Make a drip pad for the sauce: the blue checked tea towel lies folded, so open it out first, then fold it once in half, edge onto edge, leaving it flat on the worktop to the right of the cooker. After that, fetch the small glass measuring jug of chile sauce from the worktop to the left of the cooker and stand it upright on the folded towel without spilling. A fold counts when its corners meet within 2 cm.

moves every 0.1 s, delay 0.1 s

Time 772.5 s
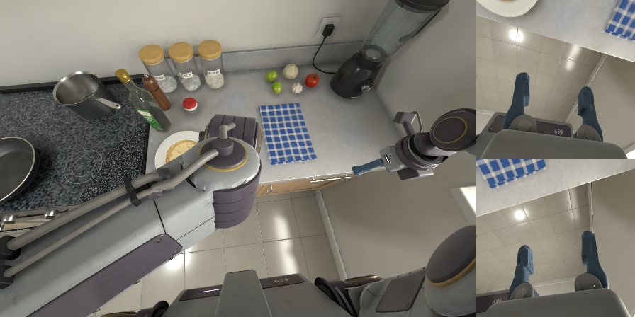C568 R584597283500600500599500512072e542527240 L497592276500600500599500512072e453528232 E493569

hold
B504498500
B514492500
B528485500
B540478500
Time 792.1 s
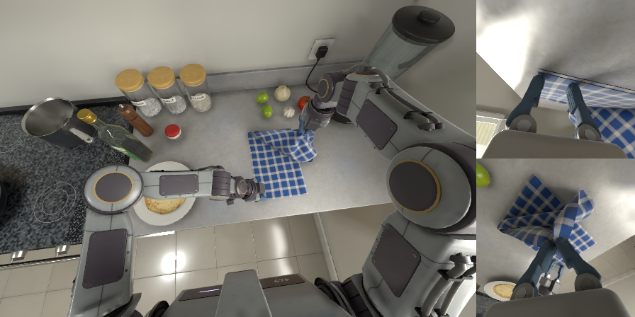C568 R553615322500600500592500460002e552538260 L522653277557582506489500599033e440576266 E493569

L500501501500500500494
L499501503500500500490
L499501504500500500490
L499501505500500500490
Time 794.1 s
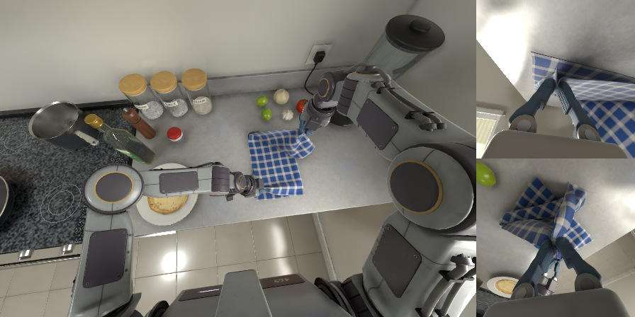C568 R553614322500600500592500460003e552538260 L521653281557582507488500599002e440576266 E493569

R500472500e500472500 L500471500e500472500
R500472500e500472500 L500472500e500472500
R500473500e500473500 L500472500e500473500
R500473500e500473500 L500474500e500474500
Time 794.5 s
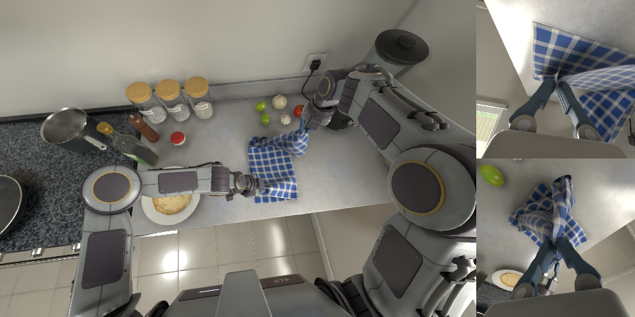C568 R553614322500600500592500460003e552538260 L521652281557582507488500599002e440575266 E493569

R500473500e500473500 L500473500e500473500
R500474500e500473501 L500475500e501474500
R500480500e500475502 L500479500e501477501
R500488500e500484502
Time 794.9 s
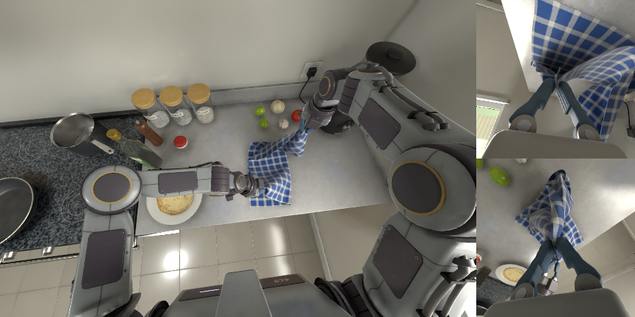C568 R553614322500600500592500460003e552538260 L521652281557582507488500599002e440575266 E493569

L500495500
hold
hold
hold
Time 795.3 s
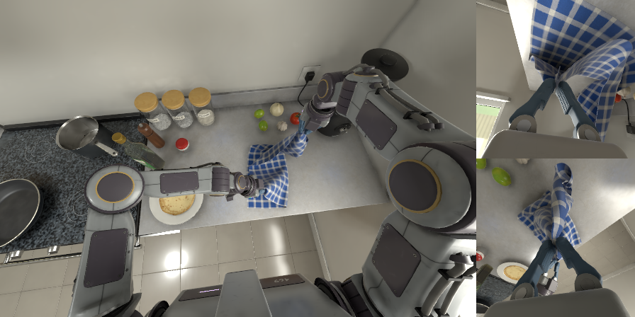C568 R553615322500600500592500460003e552538260 L521654281557582507488500599002e440577266 E493569

hold
hold
hold
R502498500501499500500 L498496501501502502500
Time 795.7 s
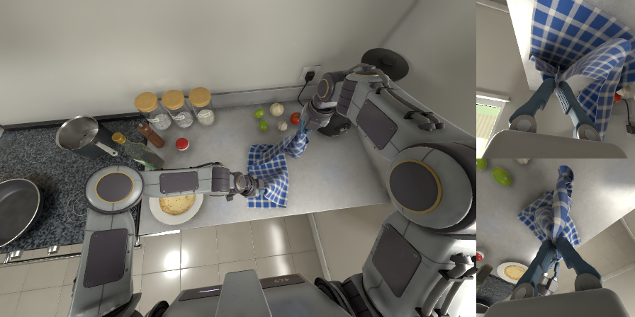C568 R553615322500600500592500460003e552538260 L521654281557582507488500599002e440576266 E493569

R504496501501498500500 L496491503502504504500
R507493502503496500500 L492484506503507507500
R510490502504495500500 L488477509505510510500
R513488502505494499500 L485472512506513513500
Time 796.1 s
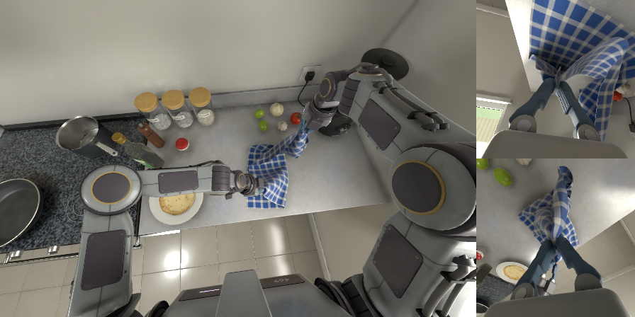C568 R554614322500600501593501462003e553538260 L520651282554584506492498600002e441573266 E493569

R514487503505493499500 L484469513507514515500
R514487503505492499500 L483467514508515515500
R515486503506492500500 L483466514508515515500
R515486503506493500500 L482466514508515516500
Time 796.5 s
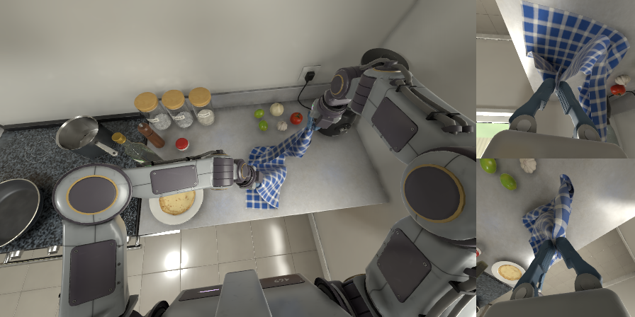C568 R559609323500600508596502471003e554535256 L514640286539592506511489599002e445559261 E493569

R515486503506493500500 L482466514507515516500
R515486503505493499500 L482466514507515516500
R514486503505492499500 L482466514507515516500
R514486503506492499500 L482466514508516516500
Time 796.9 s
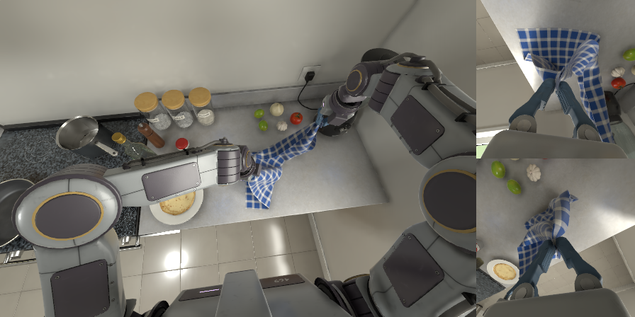C568 R564605324499599515598504480003e556533254 L508629291523597509531484594002e450548255 E493569

R514486503506493500500 L483466514508516516500
R515487503506493500500 L482466515508515516500
R515486504506493500500 L482466516508515515500
R515486506506493499500 L480467518507516514500
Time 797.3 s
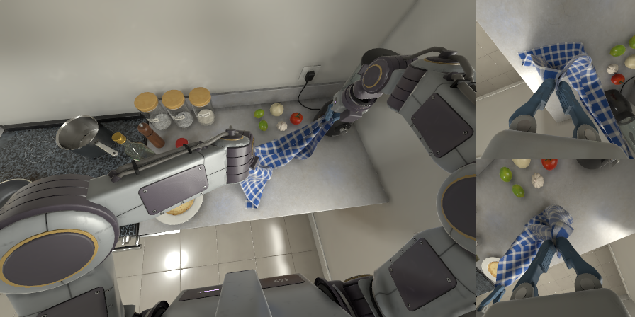C568 R568600325498598521599505488003e557532252 L502619295510599514548483586002e455542250 E493569

R515486509506493499500 L478468521507517513500
R515486514506494499500 L475470525507518512500
R516485518506495499500 L473471529507519510500
R517485520506495499500 L471472532507519509500
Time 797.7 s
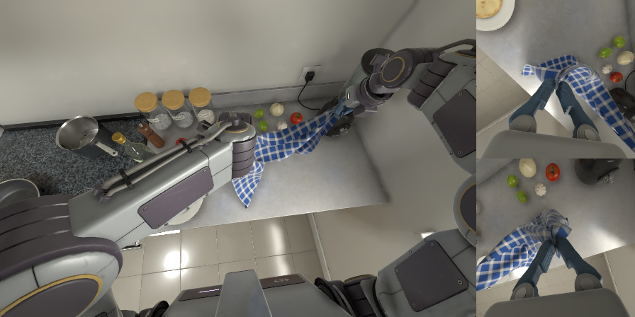C568 R574595329497596528600504497003e561532252 L494607303497597523569486571002e460536243 E493569

R517485521506495499500 L470473533507520509500
R517486522507496499500 L469473533507520509500
R516486522507496499500 L469473533507520509500
R516486522507496498500 L469473534507520508500
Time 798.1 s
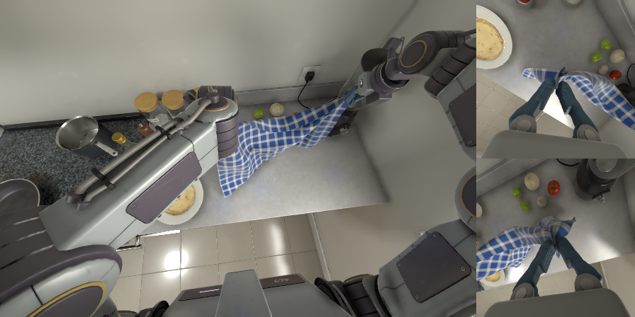C568 R579591335496594534600504502003e565534254 L485599313494595530583488555002e460536242 E493569

R516485522507496498500 L470474534507520508500
R516485523507496499500 L470474534507520508500
R516486523507496499500 L471474533507520508500
R514488525506496499500 L473478534506518508500
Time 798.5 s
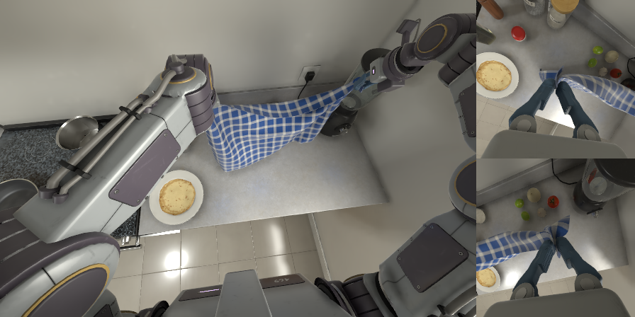C568 R585586343496591540600502507003e570538258 L475590324493592539594493533002e459536243 E493569

R511492527505496499500 L476483535505515506500
R506497530 L482491535504510504500
R502502530503499499500 L488498534503506503500
R500504526 L493503528
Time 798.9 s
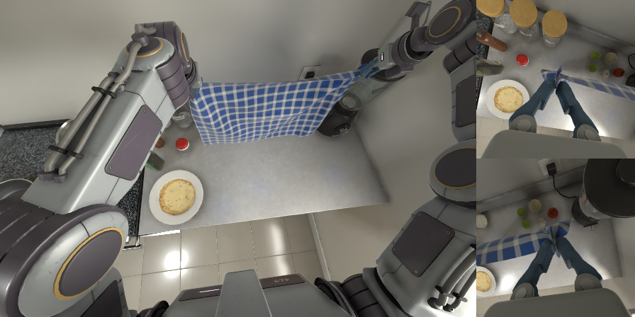C568 R589583353494589545599500512003e576551267 L466583337495589545599499513002e458543250 E493569

R500505519 L497504520
R500503511501500501500 L499503511
L500502505
hold
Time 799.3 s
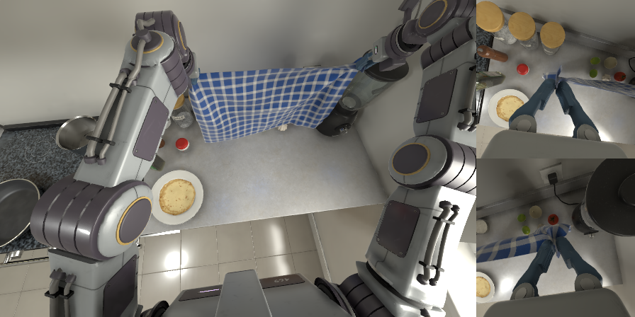C568 R588584359494588546599500513003e576561273 L465584344494589546599500511002e458550255 E493569

hold
hold
hold
hold
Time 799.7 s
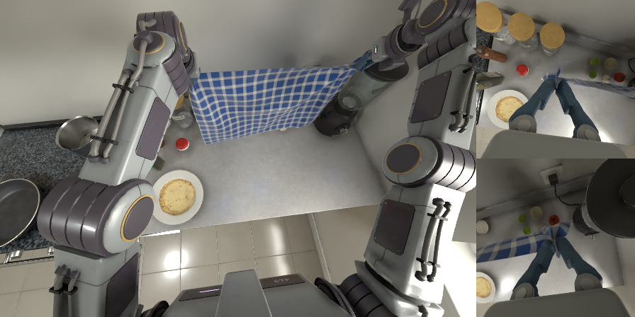C568 R588584359494588547599500512003e576562273 L465584344494588546599500512002e458550255 E493569

R500500500
hold
hold
hold
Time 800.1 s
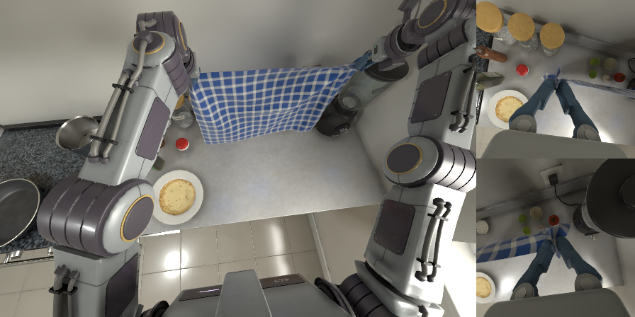C568 R588584359494588547599500512003e576561273 L465584344494588546599500512002e458550255 E493569

hold
hold
hold
hold
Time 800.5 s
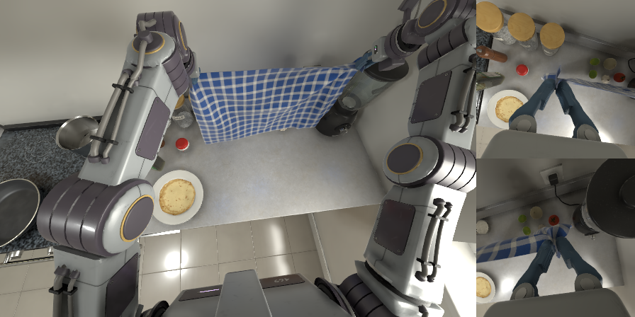C568 R588584359494588547599500512003e576561273 L465584344494588546599500512002e458550255 E493569

hold
hold
hold
hold
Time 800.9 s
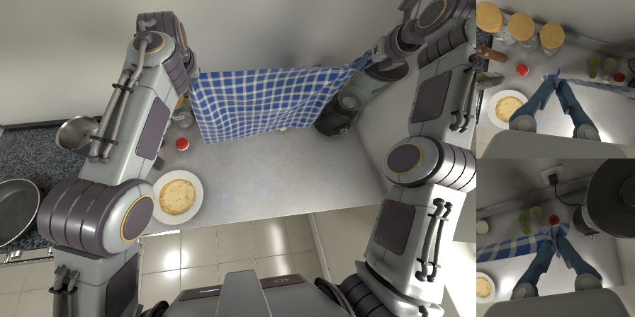C568 R588584359494588547599500512003e576561273 L465584344494588546599500512002e458550255 E493569

hold
hold
hold
hold
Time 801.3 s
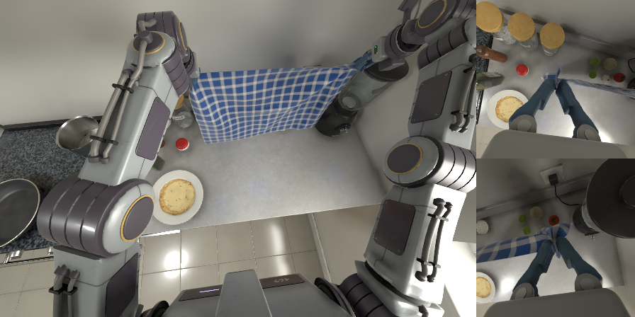C568 R588584359494588547599500512003e576561273 L465584344494588546599500512002e458550255 E493569

hold
hold
hold
hold
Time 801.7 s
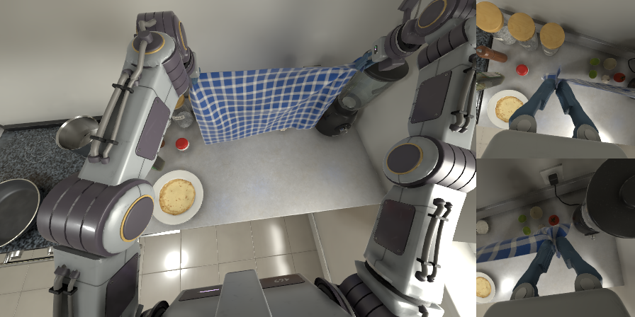C568 R588584359494588547599500512003e576561273 L465584344494588546599500512002e458550255 E493569

hold
hold
hold
hold
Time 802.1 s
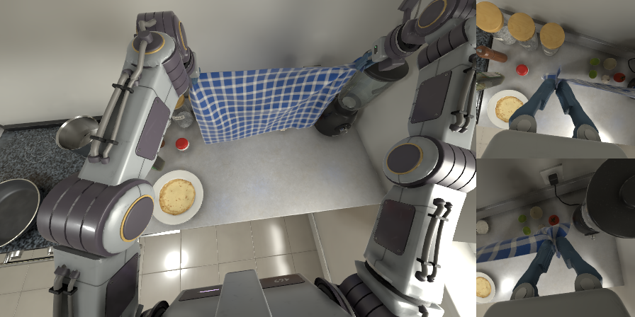C568 R588584359494588547599500512003e576561273 L465584344494588546599500512002e458550255 E493569

hold
hold
hold
hold
